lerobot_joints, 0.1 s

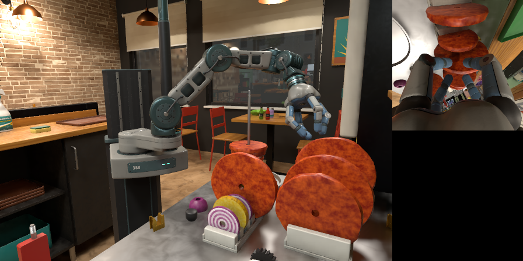R joints -37 -43 39 65 67 53 28, 483 497 220, 55 -6 -83, 81 -19 55, 40, tips 0 -30 157, 30 0 158, 0 30 157, -30 0 157. Torso joints 564. Base. Camera 1122 -96 382, -93 31 -19, 32 95 -3
{"j1.pos": -36.6, "j2.pos": -43.0, "j3.pos": 38.6, "j4.pos": 64.7, "j5.pos": 67.5, "j6.pos": 53.3, "j7.pos": 27.9, "grip.pos": 25, "thumb_x.pos": 0.0, "thumb_y.pos": -29.8, "thumb_z.pos": 157.2, "index_x.pos": 29.7, "index_y.pos": 0.0, "index_z.pos": 157.6, "middle_x.pos": 0.0, "middle_y.pos": 29.6, "middle_z.pos": 157.4, "ring_x.pos": -29.8, "ring_y.pos": 0.0, "ring_z.pos": 157.1, "t1.pos": 564.2, "forward.pos": 0.0, "left.pos": 0.0, "turn_left.pos": 0.0}

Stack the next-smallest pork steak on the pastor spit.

{"j1.pos": -35.1, "j2.pos": -43.8, "j3.pos": 41.9, "j4.pos": 63.8, "j5.pos": 63.9, "j6.pos": 52.1, "j7.pos": 31.4, "grip.pos": 25, "thumb_x.pos": 0.0, "thumb_y.pos": -29.9, "thumb_z.pos": 157.2, "index_x.pos": 29.9, "index_y.pos": 0.0, "index_z.pos": 157.6, "middle_x.pos": 0.0, "middle_y.pos": 29.7, "middle_z.pos": 156.8, "ring_x.pos": -29.9, "ring_y.pos": 0.0, "ring_z.pos": 157.1, "t1.pos": 564.2, "forward.pos": 0.0, "left.pos": 0.0, "turn_left.pos": 0.0}
